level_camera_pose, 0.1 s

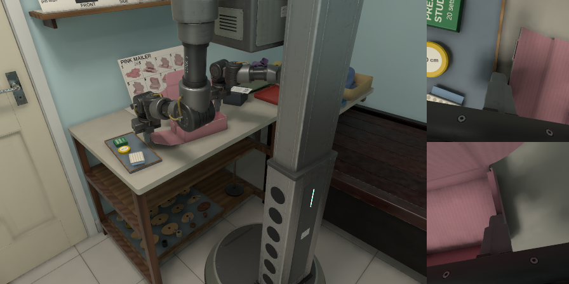R 0 592 1293, -9 99 14, 85 0 53, 0. L -308 637 1091, -16 95 26, 85 0 52, 0. Base. Camera 676, -2 52 86, 100 3 0
R500648573491599514585500553000 L423659523484595526585500552000 B500500500

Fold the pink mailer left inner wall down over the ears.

R500651574491599514585500553000 L426656525484595526585500552000
